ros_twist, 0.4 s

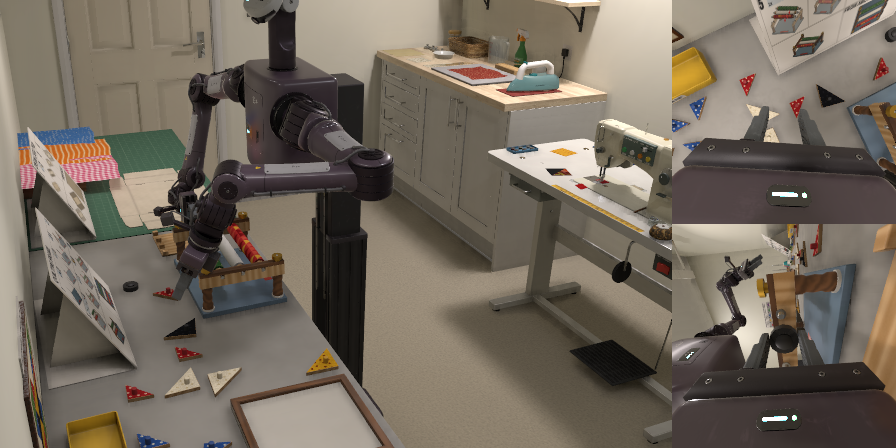R 261 -202 104, -3 100 -1, 0 -1 -100, 41. L 418 376 213, 37 -21 -91, -51 -86 0, 42. Base. Camera 655 1797 997, -36 -84 -41, -92 38 1

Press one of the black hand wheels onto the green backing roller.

right_twist: {linear: {x: 0.034, y: 0.011, z: 0.004}, angular: {x: 0.00, y: 0.00, z: 0.00}}
right_gripper: {position: 0.031}
left_twist: {linear: {x: 0.000, y: 0.000, z: 0.000}, angular: {x: 0.00, y: 0.00, z: 0.00}}
left_gripper: {position: 0.042}
cmd_vel: {linear: {x: 0.000, y: 0.000}, angular: {z: 0.000}}
